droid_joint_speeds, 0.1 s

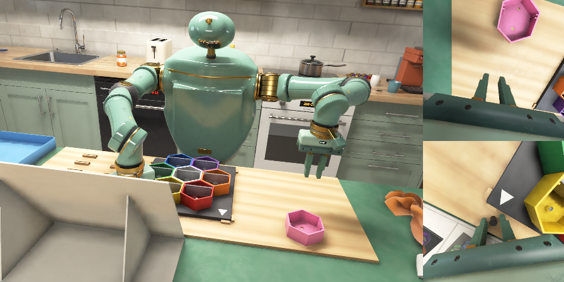R joints 106 3 -101 34 -113 104 132, 685 -112 26, 0 0 -100, -71 70 0, 27. L joints 127 61 -106 98 138 -114 73, 525 359 116, 0 0 -100, 0 -100 0, 22. Torso joints 207. Base. Camera 1271 144 531, -90 -9 -42, -13 99 6

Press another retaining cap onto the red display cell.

[-0.01, 0.22, 0.10, 0.40, -0.01, -0.18, 0.27, 1.00, 0.00, -0.01, 0.00, 0.00, 0.00, 0.00, 0.01, 0.80, 0.000, 0.000, 0.000, 0.00]
